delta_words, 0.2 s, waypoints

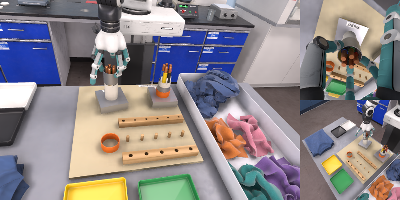R -101 377 613, 0 100 0, 98 0 -22, 49, tips 0 -35 147, 100 -32 140, 19 25 147, -18 25 147, -89 -29 145. Camera 548, 7 63 77, 99 -11 0

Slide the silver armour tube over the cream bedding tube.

R right 1 down 3 near 1 close 15t499508497i500500500m494493497r505495498l500500500
